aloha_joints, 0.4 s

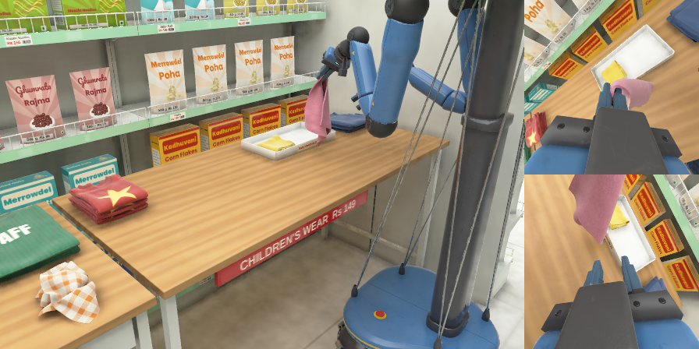R joints 4 -23 136 33 -73 -84, 421 -125 1008, 63 48 -61, 77 -31 55, 36. L joints -31 6 141 -18 -102 -31, 479 51 1136, 72 -9 -68, -56 -65 -51, 7. Torso joints 737. Base. Camera -518 1423 1454, 64 -66 -40, -72 -69 -1
[-0.549, 0.100, 2.459, -0.318, -1.779, -0.544, 0.08, 0.078, -0.394, 2.376, 0.581, -1.272, -1.463, 0.38, 0.737, 0.000, 0.000, 0.000]

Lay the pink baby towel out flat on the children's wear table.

[-0.555, 0.104, 2.458, -0.329, -1.787, -0.271, 0.08, 0.063, -0.420, 2.379, 0.606, -1.240, -1.352, 0.38, 0.737, 0.000, 0.000, 0.000]
